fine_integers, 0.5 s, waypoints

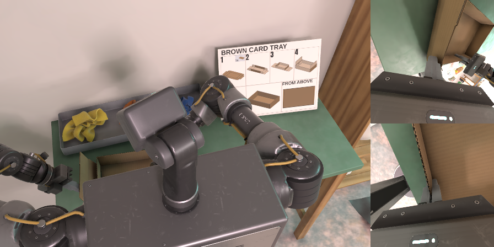R 335 48 21, 2 25 -97, 100 -8 0, 2. L 407 289 106, -4 -55 -84, -7 -83 55, 0. Base. Camera -244 54 1203, 59 -14 -79, -25 -97 -2
33481,4841,2068,-21743,-20023,-2769,218,40697,28904,10598,25611,-1001,-288,0,0,0,0

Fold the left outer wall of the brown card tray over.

33484,4861,1817,-21668,-19975,-2853,0,40597,27695,11331,25711,-998,-348,0,0,0,4
